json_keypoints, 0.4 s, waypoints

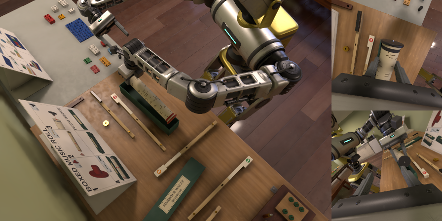R 453 -275 985, -35 91 -20, 92 30 -25, 76. L 462 -112 925, 5 -15 -99, -94 -35 0, 42. Base. Camera 622 478 1805, -22 -40 -89, -90 43 3
{"right": {"points": [495.3, -385.2, 1009.2, 409.0, -289.7, 997.0, 497.6, -261.3, 972.4]}, "left": {"points": [455.9, -94.0, 1043.4, 433.2, -123.1, 925.1, 491.5, -101.3, 924.9]}, "base": [0.0, 0.0, 0.000]}

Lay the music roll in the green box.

{"right": {"points": [495.3, -385.4, 1009.1, 408.8, -290.0, 997.1, 497.4, -261.5, 972.4]}, "left": {"points": [459.7, -96.7, 995.2, 440.5, -119.6, 876.1, 489.3, -101.1, 876.1]}, "base": [-0.1, 0.0, 0.000]}
